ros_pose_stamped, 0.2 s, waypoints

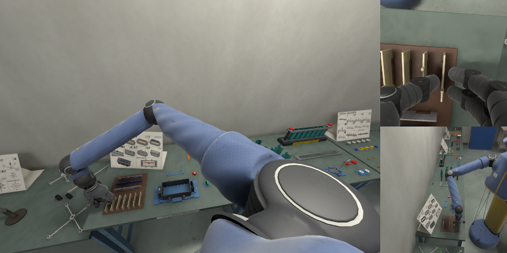R 717 103 51, 0 0 -100, 52 86 0, 11, tips 0 -18 177, 15 16 178, -15 16 178. Base. Camera 125 -60 874, 61 -52 -59, -65 -76 0
pose: {position: {x: 0.7171, y: 0.1028, z: 0.0510}, orientation: {x: 0.269, y: 0.963, z: -0.002, w: 0.001}}
gripper: {position: 0.0114}
thumb: {thumb_x: 0.0000, thumb_y: -0.0175, thumb_z: 0.1766}
index: {index_x: 0.0152, index_y: 0.0163, index_z: 0.1779}
middle: {middle_x: -0.0152, middle_y: 0.0163, middle_z: 0.1779}
base: {forward: 0.0000, left: 0.0000, turn_left: 0.000}

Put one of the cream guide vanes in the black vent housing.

pose: {position: {x: 0.7171, y: 0.1028, z: 0.0330}, orientation: {x: 0.274, y: 0.962, z: -0.001, w: 0.001}}
gripper: {position: 0.0115}
thumb: {thumb_x: 0.0000, thumb_y: -0.0176, thumb_z: 0.1766}
index: {index_x: 0.0152, index_y: 0.0164, index_z: 0.1778}
middle: {middle_x: -0.0152, middle_y: 0.0164, middle_z: 0.1778}
base: {forward: -0.0002, left: 0.0000, turn_left: -0.001}
